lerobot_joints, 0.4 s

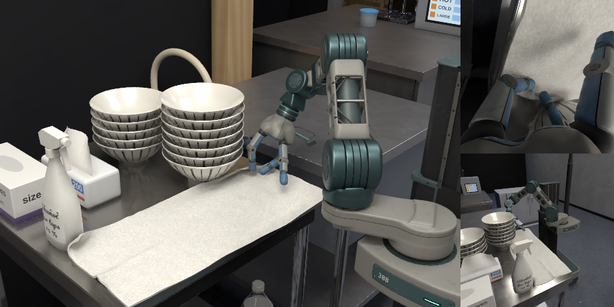R joints 66 68 34 97 -47 52 -78, 9 -515 850, 47 -16 -87, 81 -30 50, 18, tips 0 -19 158, 124 0 138, 0 18 157, -124 0 138. Torso joints 517. Camera 1116 430 1583, -65 -62 -43, -69 72 1
{"j1.pos": 66.3, "j2.pos": 68.5, "j3.pos": 34.4, "j4.pos": 97.3, "j5.pos": -47.2, "j6.pos": 52.3, "j7.pos": -77.7, "grip.pos": 11, "thumb_x.pos": 0.0, "thumb_y.pos": -18.5, "thumb_z.pos": 157.6, "index_x.pos": 123.7, "index_y.pos": 0.0, "index_z.pos": 138.4, "middle_x.pos": 0.0, "middle_y.pos": 18.4, "middle_z.pos": 157.2, "ring_x.pos": -123.8, "ring_y.pos": 0.0, "ring_z.pos": 138.4, "t1.pos": 516.8}

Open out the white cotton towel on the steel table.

{"j1.pos": 76.3, "j2.pos": 57.0, "j3.pos": 41.8, "j4.pos": 83.8, "j5.pos": -53.4, "j6.pos": 55.1, "j7.pos": -68.7, "grip.pos": 11, "thumb_x.pos": 0.0, "thumb_y.pos": -18.7, "thumb_z.pos": 157.7, "index_x.pos": 124.1, "index_y.pos": 0.0, "index_z.pos": 138.2, "middle_x.pos": 0.0, "middle_y.pos": 18.5, "middle_z.pos": 157.2, "ring_x.pos": -124.1, "ring_y.pos": 0.0, "ring_z.pos": 138.2, "t1.pos": 516.8}
